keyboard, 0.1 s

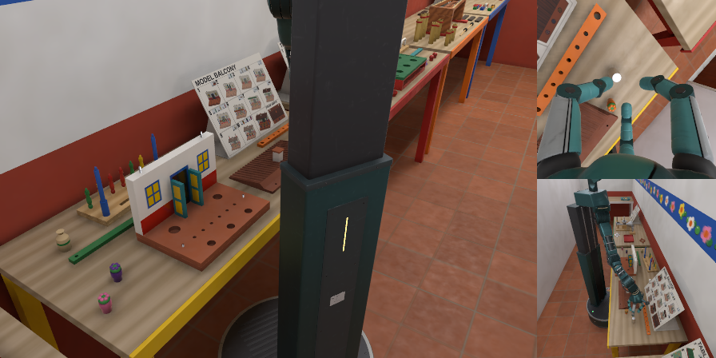R 166 627 1593, 27 94 21, 90 -17 -39, 46, tips 0 -32 153, 27 15 152, -27 16 153. Base. Camera 774, 0 53 85, 100 0 0

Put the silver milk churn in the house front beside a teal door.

> f10
